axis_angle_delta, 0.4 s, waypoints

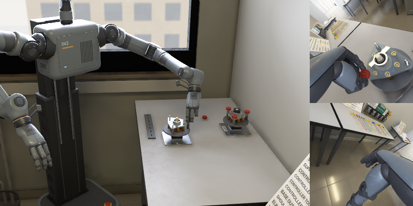R 443 -405 158, 0 0 -100, 100 0 0, 96, tips 17 -13 122, 29 106 123, 6 107 125, -18 107 121. L 562 347 112, 1 0 -100, -62 78 -1, 14, tips 17 -31 123, 25 -67 125, 6 -57 123, -14 -43 56. Base. Camera 1541 -893 883, -64 65 -40, 71 71 1

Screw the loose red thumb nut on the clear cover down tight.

right position: -0.1 -0.1 0.0; thumb: 0.0 0.0 0.0; index: 0.0 0.0 0.0
left position: -0.6 -0.5 0.3; rotation: 0.06 0.10 -0.99 6.1; gripper: 0.0; thumb: 0.2 -2.7 -1.1; index: -0.2 2.2 -0.8; middle: 0.0 0.5 -0.3; ring: 0.0 0.0 0.0
base: 0.0 0.0 0.0
